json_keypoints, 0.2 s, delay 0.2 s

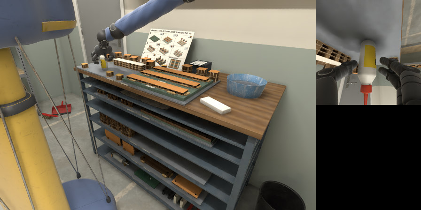R 632 33 964, 59 46 -66, -61 79 1, 60, tips 0 -42 176, 15 40 178, -15 40 178. Base. Camera -479 -688 1267, 85 24 -46, 28 -96 1
{"arm": {"points": [561.9, -22.8, 1043.2, 656.7, 1.2, 963.1, 608.2, 64.2, 964.0], "thumb": [0.0, -41.8, 176.2], "index": [15.2, 40.2, 177.7], "middle": [-15.2, 40.1, 177.8]}, "base": [0.0, 0.0, 0.000]}

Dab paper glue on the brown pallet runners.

{"arm": {"points": [552.3, -32.8, 1029.5, 657.6, -2.9, 966.2, 609.1, 60.8, 966.3], "thumb": [0.0, -42.4, 176.3], "index": [15.2, 40.4, 177.7], "middle": [-15.2, 39.7, 177.7]}}
